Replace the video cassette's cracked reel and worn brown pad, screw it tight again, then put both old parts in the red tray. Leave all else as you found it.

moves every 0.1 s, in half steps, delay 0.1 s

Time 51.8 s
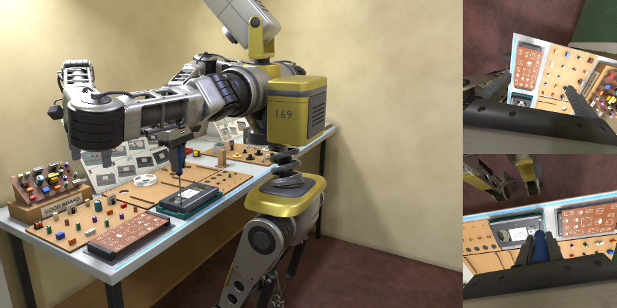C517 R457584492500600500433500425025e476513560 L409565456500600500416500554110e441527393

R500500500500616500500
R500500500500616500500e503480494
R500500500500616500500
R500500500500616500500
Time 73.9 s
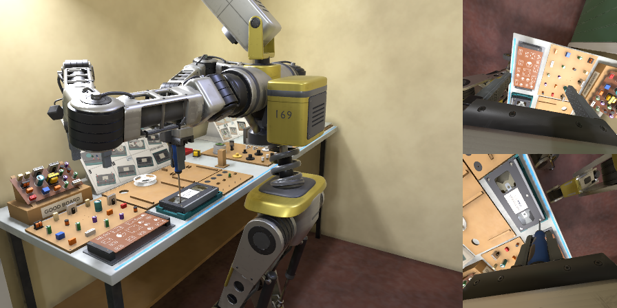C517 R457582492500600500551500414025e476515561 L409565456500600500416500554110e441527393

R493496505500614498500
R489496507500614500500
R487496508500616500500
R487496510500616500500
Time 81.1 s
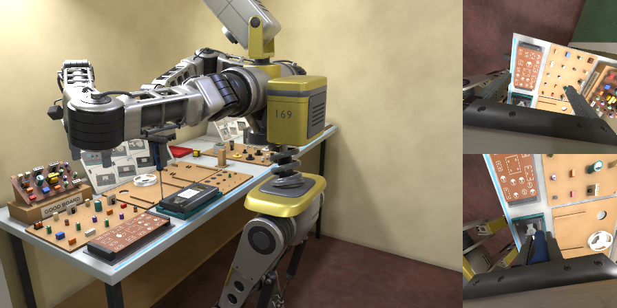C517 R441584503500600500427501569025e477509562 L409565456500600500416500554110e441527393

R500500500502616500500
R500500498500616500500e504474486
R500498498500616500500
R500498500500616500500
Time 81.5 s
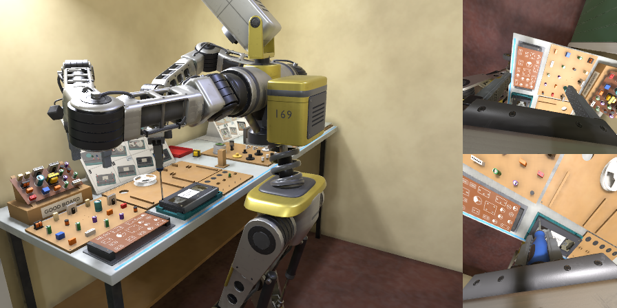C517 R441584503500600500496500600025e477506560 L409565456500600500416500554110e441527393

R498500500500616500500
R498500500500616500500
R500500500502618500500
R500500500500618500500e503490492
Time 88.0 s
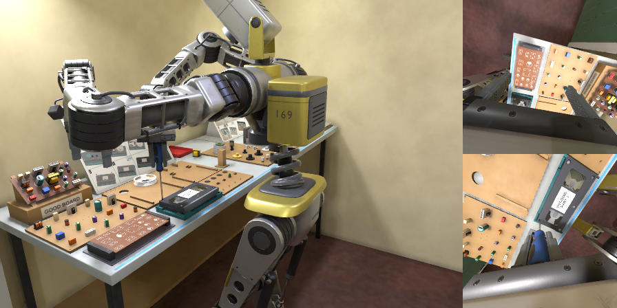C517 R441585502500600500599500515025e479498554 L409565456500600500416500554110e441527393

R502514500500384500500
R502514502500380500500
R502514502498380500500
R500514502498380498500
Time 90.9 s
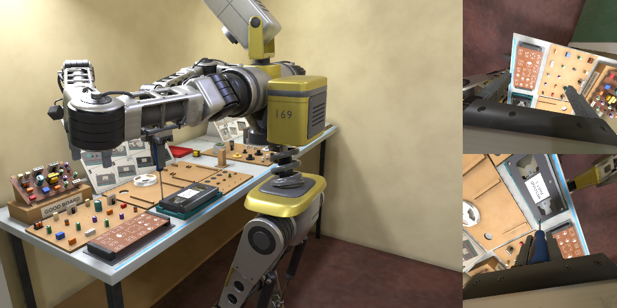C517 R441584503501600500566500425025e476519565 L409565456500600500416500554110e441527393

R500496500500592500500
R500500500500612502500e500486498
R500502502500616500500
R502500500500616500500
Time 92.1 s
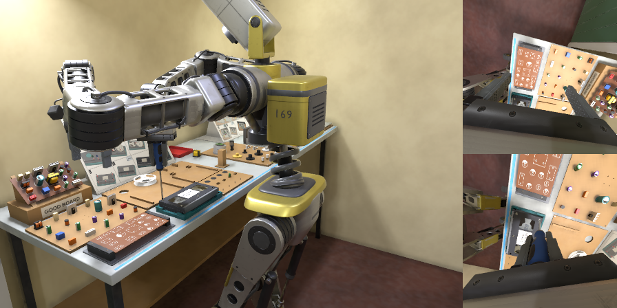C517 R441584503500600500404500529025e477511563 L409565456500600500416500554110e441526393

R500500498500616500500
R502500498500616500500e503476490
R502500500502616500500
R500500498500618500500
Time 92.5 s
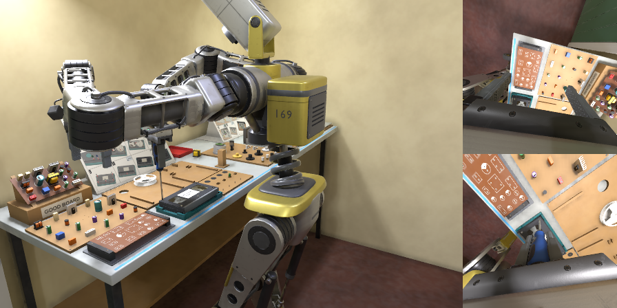C517 R442584503500600500462500593025e477507561 L409565456500600500416500554110e441527393

R500500498500618500500
R500500498500616500500
R498500498500616500500
R500498500500616500500
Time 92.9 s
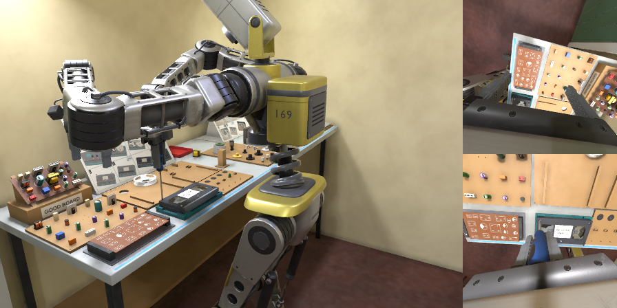C517 R442584502500600500539500592025e478504559 L409565456500600500416500554110e441527393

R500500500500616500500
R498500500500616500500
R498500500500608500500e501492492
R500508500500568500500
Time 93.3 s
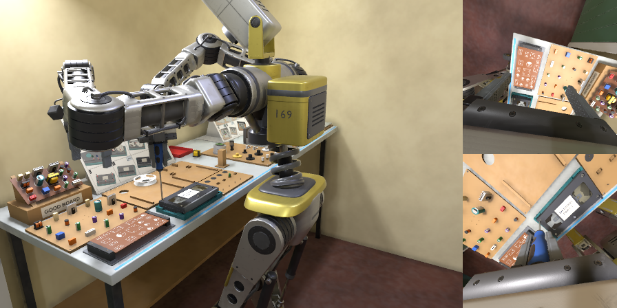C517 R441584502500600500598500519025e479499556 L409565456500600500416500554110e441526393

R500512500500516498500
R502514500500454498500
R504514500500404500500
R504514502500384500500
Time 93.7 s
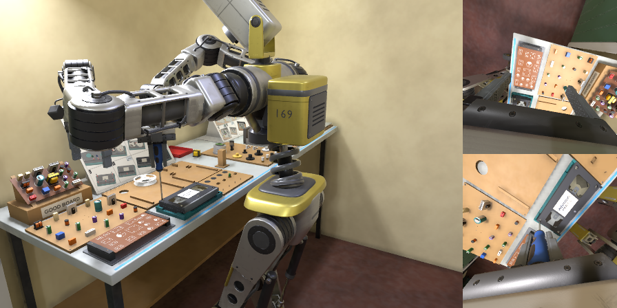C517 R441584502500600500590500543025e478501557 L409565456500600500416500554110e441526393

R502514502500380500500
R502514504500380498500
R502514504500380500500
R502514504500380500500
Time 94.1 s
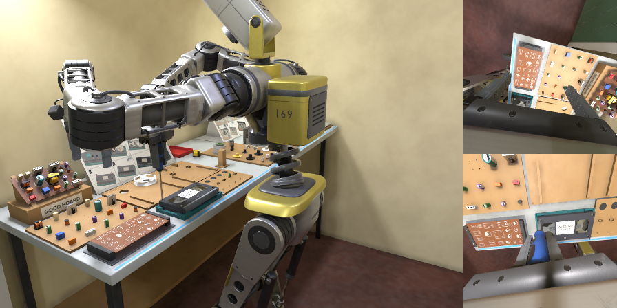C517 R442584502500600499522501597025e477506561 L409565456500600500416500554110e441526393

R500514504502380500500
R500514504502380500500
R499514506500380500500
R499514506500380500500
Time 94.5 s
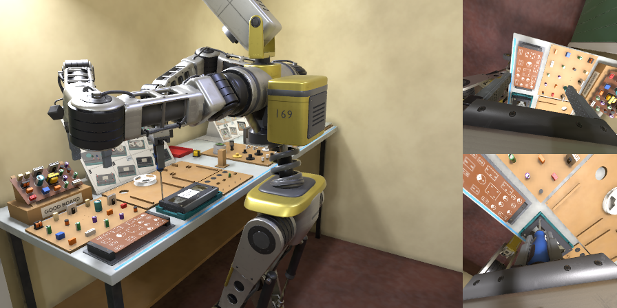C517 R442584503500600499438501578025e477511563 L409565456500600500416500554110e441526393

R500514504502380500500
R498514504502380500500
R498514504500380500500
R498514504500382500500
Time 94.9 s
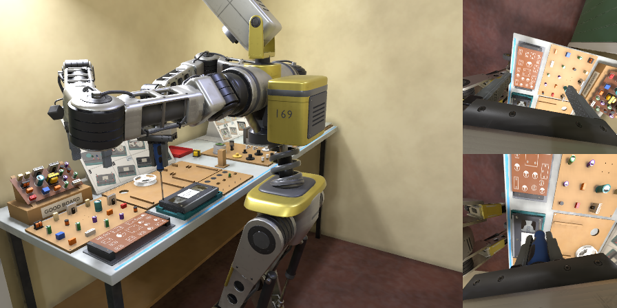C517 R441584503501600500400501500025e477514564 L409565456500600500416500554110e441526393

R498514502500382502500
R498514502500380502500
R498514502500380500500
R496514500500380500500
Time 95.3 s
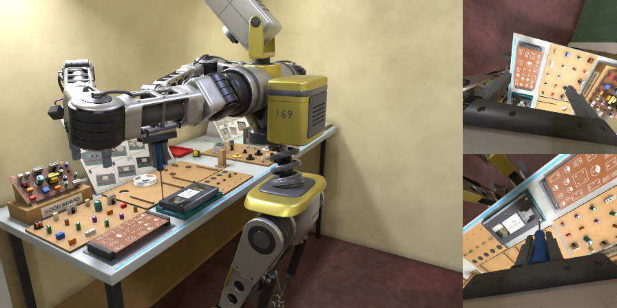C517 R441584503501600500437500422025e476517565 L409565456500600500416500554110e441526393

R498512500500380502500
R498512498500380502500
R498512498500380500500
R500512498500380500500
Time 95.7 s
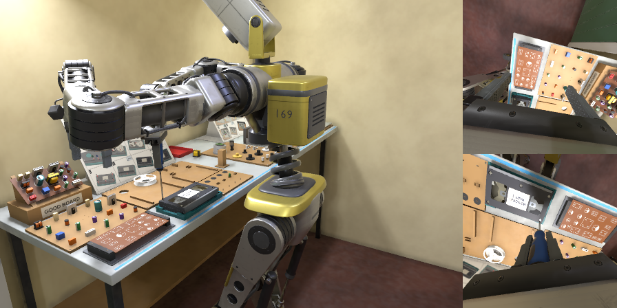C517 R441584503501600500522500402025e476519564 L409565456500600500416500554110e441526393

R500512498498388500500
R500512500498430500500
hold
R502512500500494500500
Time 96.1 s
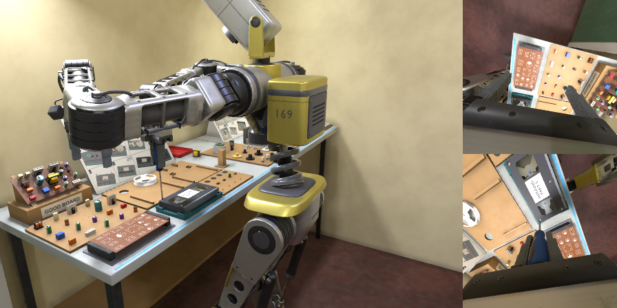C517 R441584503501600500568500426025e476520565 L409565456500600500416500554110e441526393

hold
hold
R500504500
R500498500500506500500
R500498500500548500500e502486500
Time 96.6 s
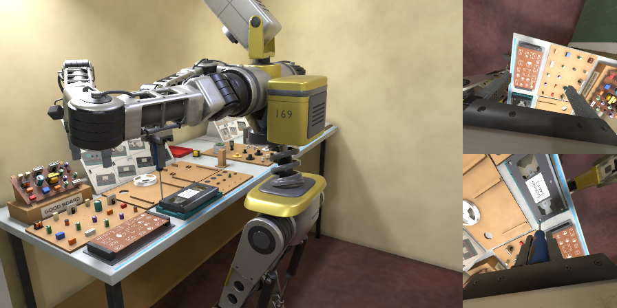C517 R441584503500600501568500426025e476520565 L409565456500600500416500554110e441526393

R500498500500592500500
R500498500500612500500
R500500502500616500500
R500500504500616500500
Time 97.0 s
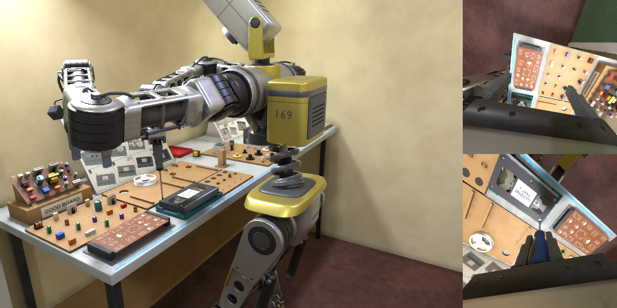C517 R441584503501600500505500400025e476517564 L409565456500600500416500554110e440527393

R500500502500616500500
R502500500500618500500
R502500500500618502500
R500500502500616502500
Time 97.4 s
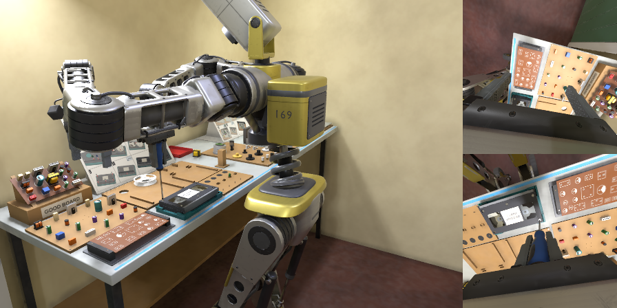C517 R441584503501600500425500434025e477515564 L409565456500600500416500554110e440527393

R500500502500616500500
R502500500500616500500
R502500498500616500500
R502500498500616500500e501480492
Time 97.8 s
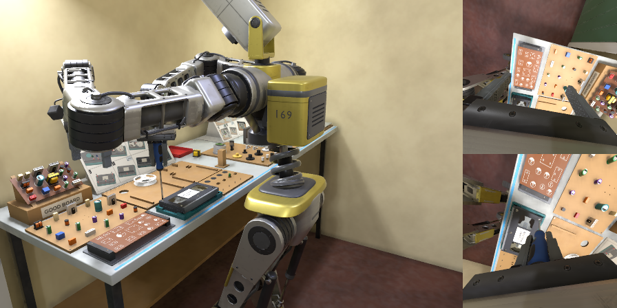C517 R441584503500600500401500517025e477513564 L409565456500600500416500554110e440527393

R502500500500618500500
R500498500500618500500
R500500500500616500500
R500500498500616500500
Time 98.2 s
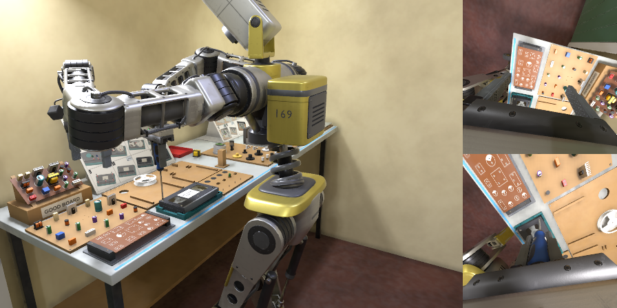C517 R442584503500600500452500588025e477508562 L409565456500600500416500554110e441526393

R502500498500616500500
R500500500500616500500
R500500498500616500500e504474482
R498500498500616500500
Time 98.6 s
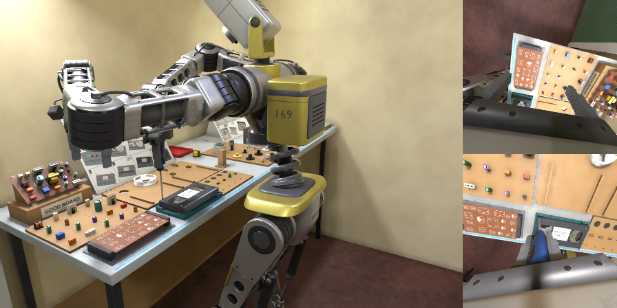C517 R442584503500600500538500592025e478504560 L409565456500600500416500554110e441527393

R498498498500618500500
R498498500500618500500
R498502500500608500500
R500506498500566500500
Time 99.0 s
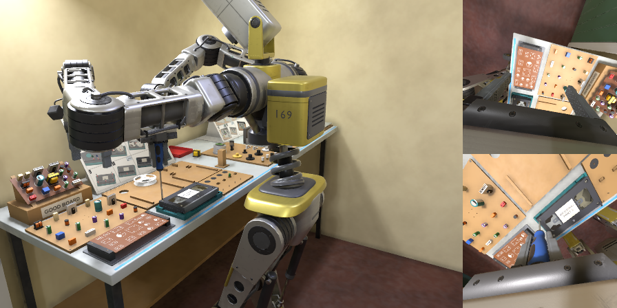C517 R441584502500600500596500528025e479498556 L409565456500600500416500554110e441527393

R502512500500514498500
R502514500500454498500
R502514500500406500500
R502514502500384500500
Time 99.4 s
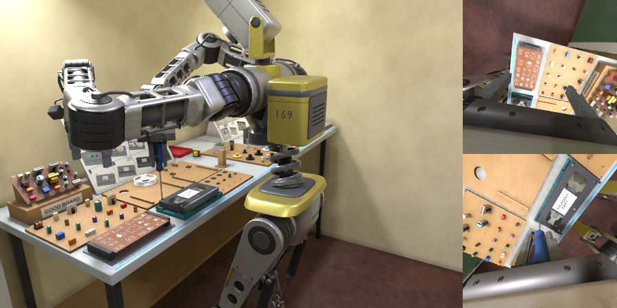C517 R441584502500600501594500534025e479500556 L409565456500600500416500554110e441527393

R502514502500380498500
R502514502500380498500
R503514504500380498500
R503512504500380500500
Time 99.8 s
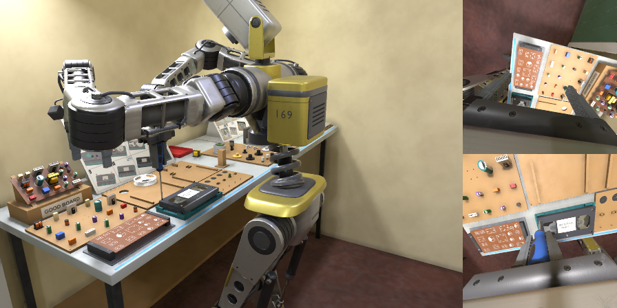C517 R441584502500600500533500595025e478505560 L409565456500600500416500554110e441527393

R502512504500380500500
R500514504502380498500
R500514504502380498500
R499514506500380500500
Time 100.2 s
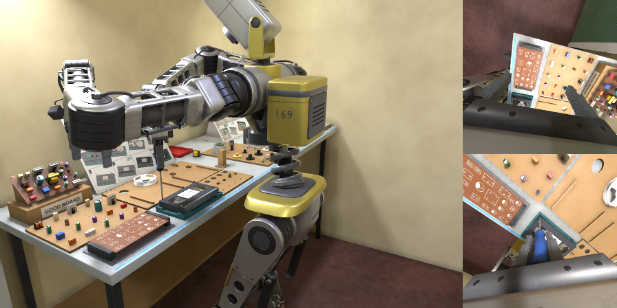C517 R442584503500600500446500584025e477510562 L409565456500600500416500554110e441527393

R499514506500380500500
R498514504502380500500e498516502
R498514502502380500500e498512500
R498514502500380500500
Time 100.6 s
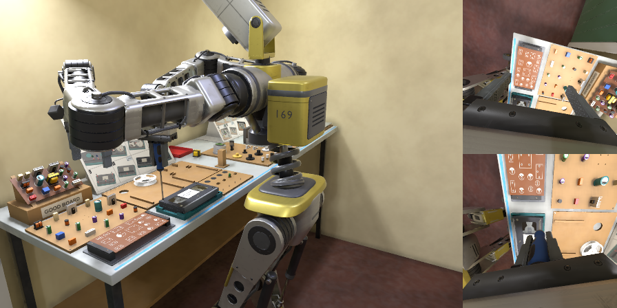C517 R441584503501600500401501510025e477513563 L409565456500600500416500554110e441527393

R498514502500380502500
R498514502500382502500
R496514502500382500500
R496514500500380500500
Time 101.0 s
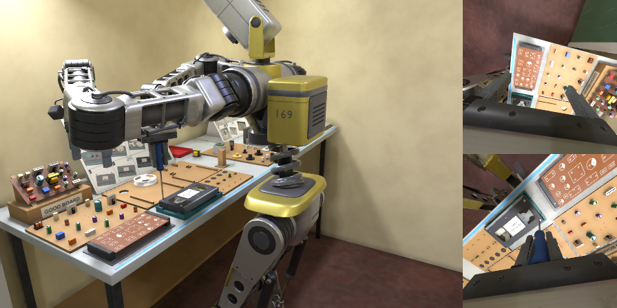C517 R441584503501600500429500429025e476516564 L409565456500600500416500554110e441527393

R498514500500380502500
R498514500498380502500
R498514500498380500500
R498514500500380500500
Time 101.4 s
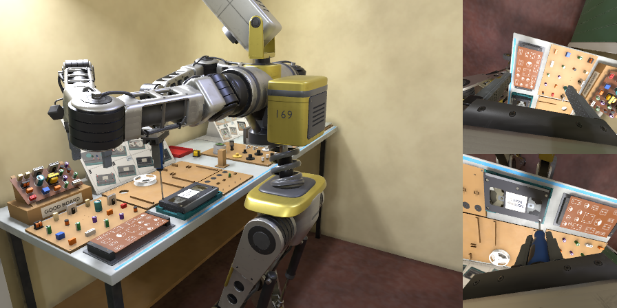C517 R441584503501600500512500401025e476518564 L409565456500600500416500554110e441527393

R500514498500388502500
R500514500498430502500
R500514500498474500500
R498514500
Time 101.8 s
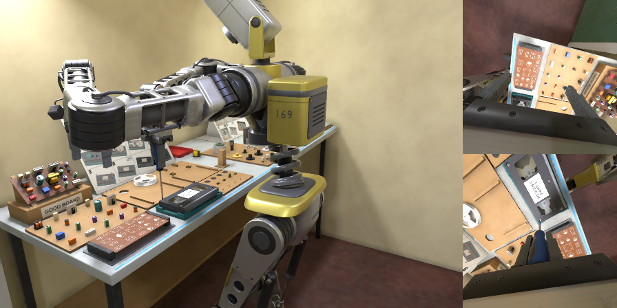C517 R441584503500600500568500427025e476519565 L409565456500600500416500554110e441527393

hold
R500512500
R500506500
R500498500500506500500
